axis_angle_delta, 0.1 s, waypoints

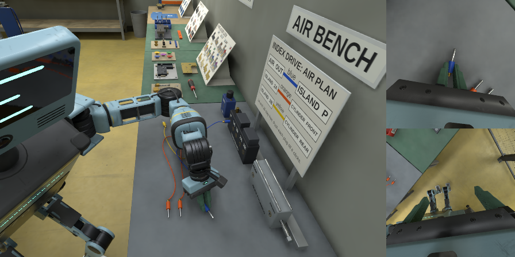R 426 -259 377, 0 0 -100, 0 -100 0, 110. L 560 250 18, 28 -18 -94, -55 -83 -1, 13. Base. Camera 653 -138 672, -28 72 -64, 92 39 4

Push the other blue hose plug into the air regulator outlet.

right position: 0.0 0.0 0.0
left position: -0.2 -0.2 1.7; rotation: -0.34 -0.24 -0.91 0.5; gripper: 0.0
base: 0.0 0.0 0.0
